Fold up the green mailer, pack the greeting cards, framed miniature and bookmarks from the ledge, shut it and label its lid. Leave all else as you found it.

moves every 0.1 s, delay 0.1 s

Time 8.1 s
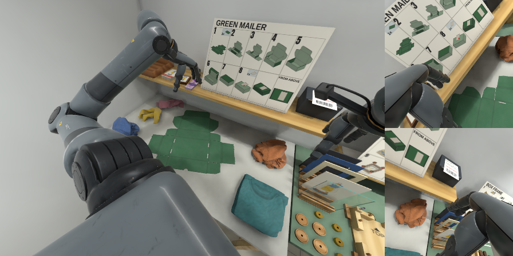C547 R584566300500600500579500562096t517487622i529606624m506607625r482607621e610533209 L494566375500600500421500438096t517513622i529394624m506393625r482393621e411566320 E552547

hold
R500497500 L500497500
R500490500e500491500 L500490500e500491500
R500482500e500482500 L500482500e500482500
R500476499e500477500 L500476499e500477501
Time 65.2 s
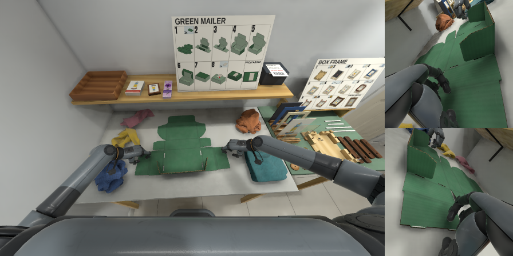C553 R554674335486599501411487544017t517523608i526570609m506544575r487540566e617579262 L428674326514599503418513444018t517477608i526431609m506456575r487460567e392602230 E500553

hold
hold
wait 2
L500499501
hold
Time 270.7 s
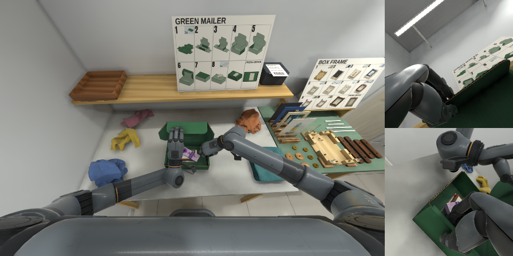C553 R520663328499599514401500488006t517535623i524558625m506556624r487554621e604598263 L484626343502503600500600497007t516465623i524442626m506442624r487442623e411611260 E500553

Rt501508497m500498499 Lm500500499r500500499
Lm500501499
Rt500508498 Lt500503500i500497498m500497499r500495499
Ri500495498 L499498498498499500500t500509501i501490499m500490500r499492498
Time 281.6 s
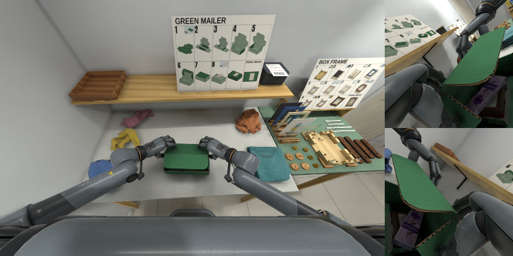C553 R516648326465588532434453559051t516513624i527581625m506580625r484580621e608600234 L469648327537588529431547445051t517487624i527420624m506420625r484420621e381588236 E500553

Lt501499499
hold
L501501501i500501501
Rt501500499
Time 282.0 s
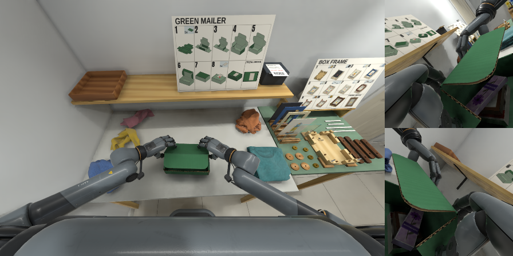C553 R516648326465588531434453559051t516513624i527581624m506580625r484580621e608600234 L470648328537588529431547445051t517487623i527420625m506420625r484420621e381588236 E500553

hold
Lt500498501
hold
R501499500499500500500t501499500i500501500m500502499r500503500
R505491497496501496500t501492501i501508501m500508500r499508500 Li500501499
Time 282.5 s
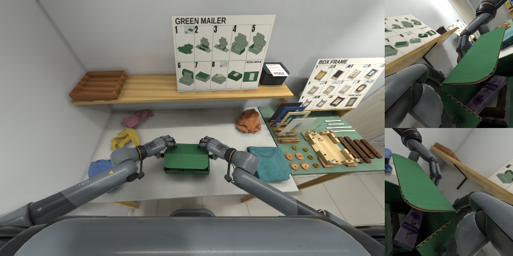C553 R516648326465588531434453559052t517512623i527581624m506580625r484580621e608600234 L470648328537588529431547445051t517487624i527420625m506420625r484420621e381588237 E500553

R509483494492502491500t501497501i500503501m500502500r500502500
R506481492489504489500t500494500i501506500m500505500r500505500
R501483491488507489500t500498500i500502500r500502500
R497487493487507489500t499493500i501507500m500508500r499508500
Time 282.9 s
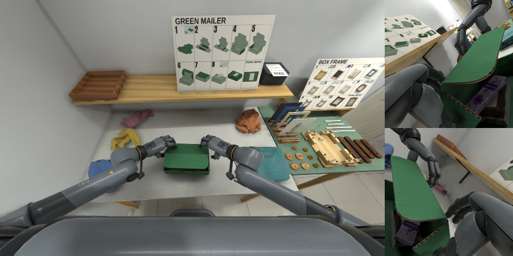C553 R518642323478595521433470567063t517507624i527587625m506586625r484586621e611596238 L470648328537588529431547445051t517487624i527419624m506420625r484420621e381588237 E500553

R496489496487506488500t500499500i500501500m500502500r500502500
R495491498487505488500t500495500i500505500m500506500r499506500
R495491498486505489500t500497500i500503500m500503500r500503500
R495492498486505489500t500492500i501508500m500508500r499508500 Lt501499499
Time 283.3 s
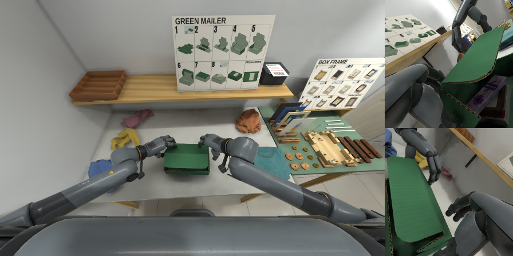C553 R517637321496600503436495577074t517502624i528592625m506592625r483592621e608598251 L470648328537588529431547445051t517487624i527419624m506420625r484420621e381588236 E500553

R495493498486505489500t500498500i500502500m500502500r500502500
R492494497488508490500t500494500i501505500m500506500r499506500 Li500502501
R488495496490511492500
R483498496494514495500
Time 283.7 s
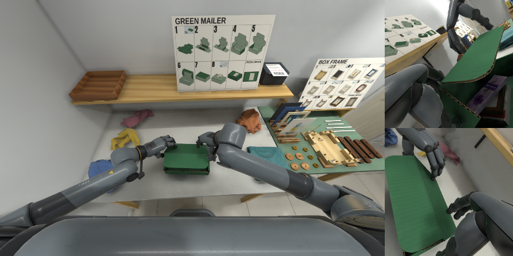C553 R515634319510598484446519582087t517495624i528599625m506598625r483599621e599602264 L470648328537588529431547445051t517487623i527419625m506420625r484420621e381588236 E500553

R480501496498517498500t500501500i500499500m500499500r500499500
R478506495501518500500t500505501 Lt501499501
R477510495503517501500t500501500i500500499r500499500e477513503 Li500503500
R481515494508513502500t500503501i500499500r500498500 Li500503499
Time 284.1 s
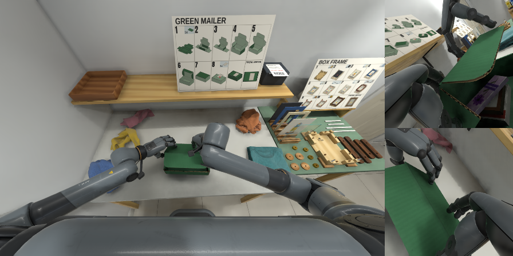C553 R506636317507597479468522592086t517496624i528599625m506599625r483599621e589608267 L470648328537588529431547445051t517487623i527419625m506420625r484420621e381588237 E500553

R488519493512508503500t500511501i500495501m500497500
R494515494510503503500t501521502i499490502m500494500 Lt500498500
Rt501517501m500495500r500496500 Li500499500
Rt501506500i500496500m500498500r500495500
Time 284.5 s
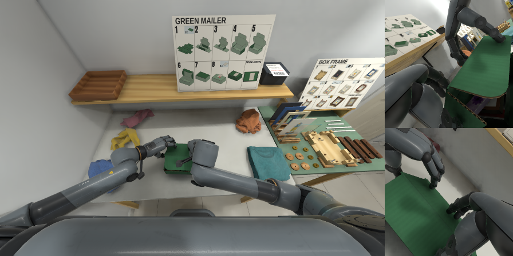C553 R501641315502600492478509597073t517506625i528595626m506595625r483598621e588610263 L470648328537588529431547445051t517488624i526422624m506420625r484420621e381588237 E500553

Rt500496499i500499500m500501500r500495500 Li500498500
Ri500498500m500501500r500496500 L500499501500500501500t501500499i500497500m500497500r500497500
Rt500499500m500499500 L498495503496497505500
Rt500500499i500499500m500499500r500498500 L496490506492493509500i500497500
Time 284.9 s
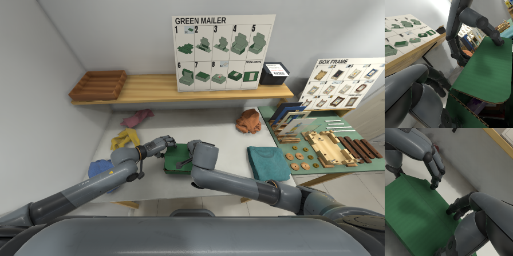C553 R501642315502600492478509597074t517503625i528594626m506594625r483591621e588610263 L470648328536589529430546445053t517488623i527419624m506418625r484418621e382589235 E500553

Rt500499500 L496487509490491512500t500501500
Rt500498500m500501500 L497487512490492514500t500499500i500502500m500502500r500502500
Rm500500499r500499500 L500489515491494516500t500496500m500501500r500503500
Ri500499500 L504490517492497517500t500498500i500502500m500501500r500502500
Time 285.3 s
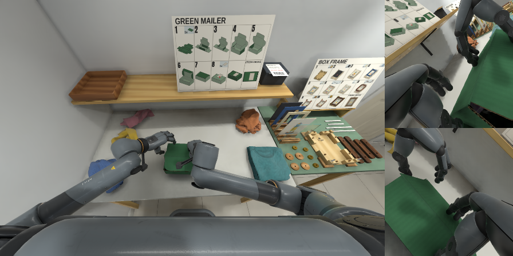C553 R501642315502600492477509597076t517502624i528595625m506594625r484590621e588610263 L467643332516597518431524432053t517488623i527418624m506418625r484418621e387597240 E500553

Rt500499499r500499500 L506490518492499517500t500495500i500505500m500505500r500505500
Rm500500501 L507489520493500517500i499507500m500507500r500505500
L510492521494503514500t500496500i500505500m500510500r500505500
L513496521495507509500t500495500i500505500m500506500r500505500
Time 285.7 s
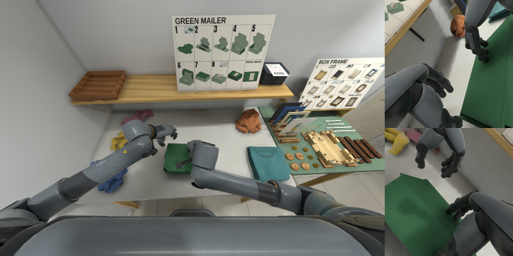C553 R501642315502600492477509597078t517500624i528595625m506594624r484589621e588610263 L469639340491599508429499429042t517483623i526425625m506424625r485423621e393598259 E500553

L513501517498511501500t500491500i500504500m500505500r500505500
L513507511500514493500t500495500i499506500m500505500r500505500
L512510507502515489500t500493500m500505500r500506500
L511509506502514488500t500496500i500504500m500505500r501506500
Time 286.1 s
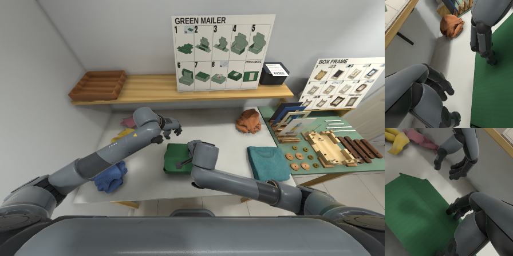C553 R501642315502600491477509597078t517500623i528595625m506594625r484589621e588610263 L475640346493600506418498443029t517476623i526430625m506431625r485429621e395597267 E500553

L511509507502514488500t500498500i500504500m500505500r501506500
L511509507502514488500t500496500i500504500m500505500r501506500
L511510507502514487500t499497500i500504500m500505500r501506500
L511510508501514487500t499495500i500505500m500505500r501506500
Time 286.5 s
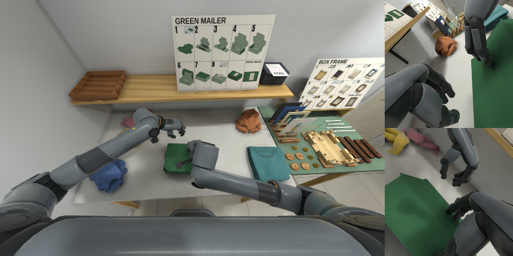C553 R501642315502600491477509597078t517500623i528595625m506593625r484589621e588610263 L481644349512599509409515462019t517471623i525435625m506437625r486437621e395596269 E500553

L512512508500514488500i500505500m500504500
L514514506499514489500t500497500i500505500m500503500
L517520503496514489500t500496500i500504500
L520526501493514490500i500505500m500503500r500503500
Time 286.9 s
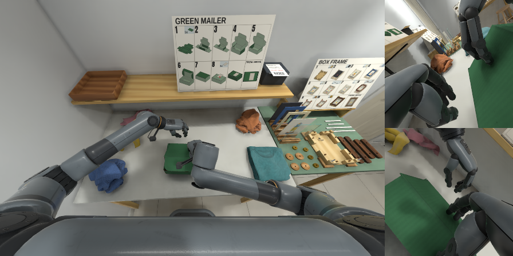C553 R501642315502600491477509597078t517500623i528595625m506593625r484589621e588610263 L487650351531595503407531481009t517467623i525441625m506442625r486442621e403598276 E500553

L522531497491513491500t500496500i500505500m500505500r501506500
L522534492489512493500t500496500i500505500m500505500
L515523493492508496500t500496501i500504500m500504500
L505508497t500496501
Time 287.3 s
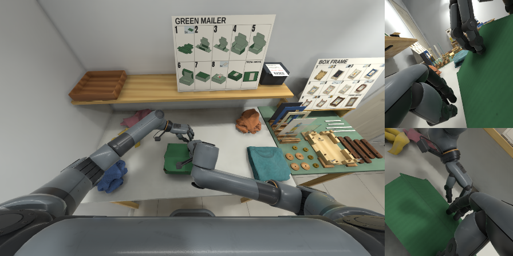C553 R501642315502600491477509597078t517500623i528595625m506593625r484589621e588610263 L496663348542589483409541493000t517463623i524446625m506447625r487447621e419602284 E500553

Lt500496500
Lt501491497i500506498m500503499
Lt502487495i499508497m500504498
Lt503479490i499513494m500506496
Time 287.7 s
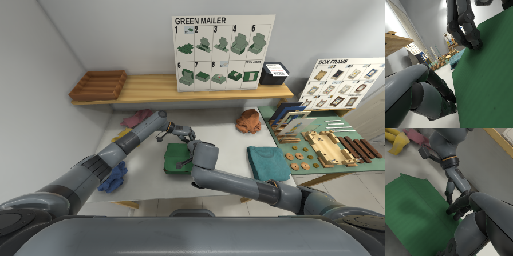C553 R501642315502600492477509597078t517500623i528595625m506593625r484589621e589610263 L497664348542589482409541494000t516459624i524448625m506449625r487448621e419602284 E500553

Lt504472486i499517492m500508495
Lt506468482i498520490m500509495
R500502499502500500500i500500499m500501500 L500500498t506468482i498521489m500510495
R500506498507499502500t500499501i500501500m500502500r500503500 L500500495
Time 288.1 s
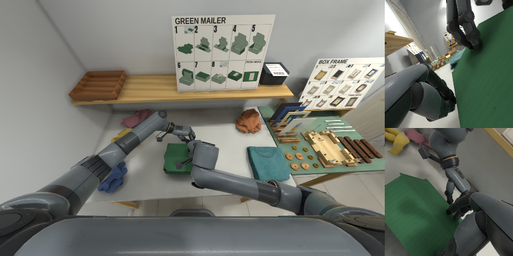C553 R501642315502600492477508597078t517499623i528595625m506594625r484589621e589610263 L497664348541589482409541493000t515455622i524449625m506450624r487448621e419602284 E500553

R500508498511497503500i500500499m500501500r500505500 L500500495
R501507499511497503500t500500501m500501500r500505500
R501506501510498502500t500501500i500499500r500499500 L501500499t506471484i498520490m500510495
R501506502509498502500t500507501i500497501m500498500r500496500
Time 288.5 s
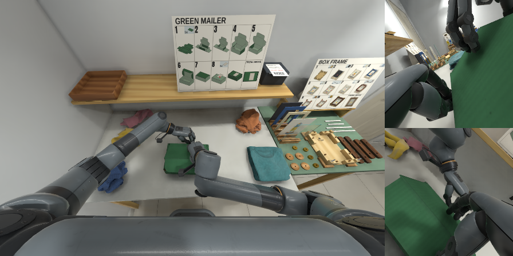C553 R501644315499600505474494596081t518497624i528594624m506595625r483594621e593609258 L497664347541589482409541493000t515455622i524449624m506449624r487448621e418602283 E500553

R501506503509497503500m500498500 Lt506472484i498519490
R502506503508497503500t499507501 Lt506473485i499518491m500509495
R502507501509497503500
R502511499512497504500t499505500e510496487 Lt506471484i498519490
